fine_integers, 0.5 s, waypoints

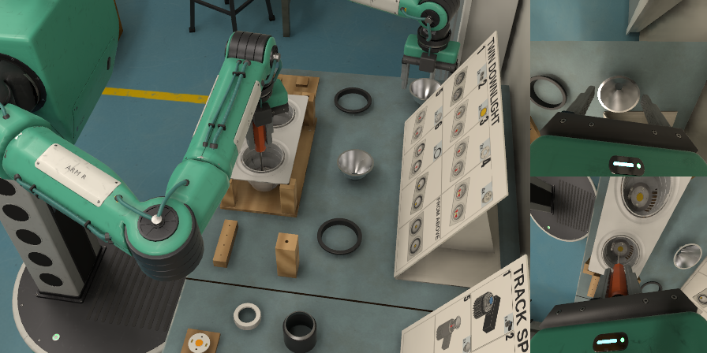R 490 -58 948, -1 1 -100, 87 50 0, 25. L 807 251 852, 0 0 -100, 98 -17 0, 87. Base. Camera 738 -957 1868, -18 65 -74, 98 19 -6
49030,-5808,94835,-15671,-27137,-34,2472,80669,25094,85229,-24051,-20196,5,8654,0,0,0

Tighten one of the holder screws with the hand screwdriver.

49046,-5826,94595,-15673,-27137,-37,0,80649,25094,85253,-24050,-20197,6,8654,-2,11,-2
